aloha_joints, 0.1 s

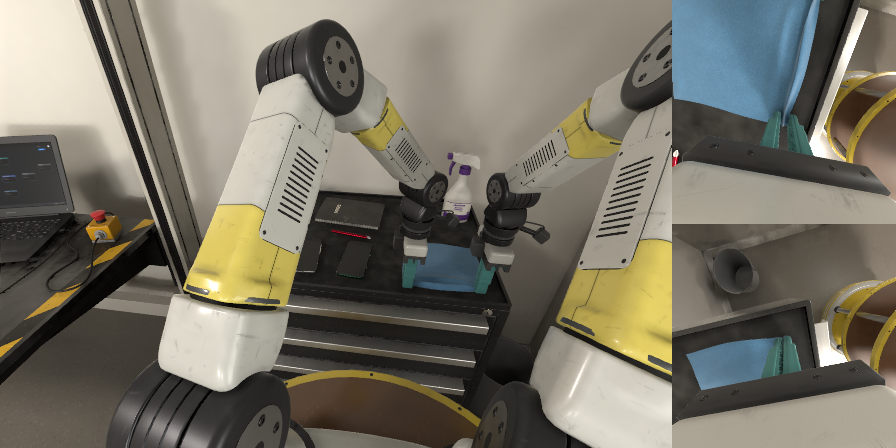R joints 22 36 15 108 -29 39 -76, 572 -250 13, 0 0 -100, -100 0 0, 3. L joints -15 46 15 99 -28 43 -43, 572 -76 13, 0 0 -100, -100 0 0, 15. Camera -48 12 572, 83 12 -55, 15 -99 0
[-0.263, 0.796, 0.256, 1.729, -0.487, 0.759, -0.742, 0.13, 0.376, 0.621, 0.259, 1.890, -0.506, 0.676, -1.334, 0.02]

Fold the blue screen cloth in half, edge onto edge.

[-0.263, 0.801, 0.254, 1.729, -0.489, 0.755, -0.741, 0.08, 0.375, 0.626, 0.257, 1.890, -0.508, 0.671, -1.332, 0.00]
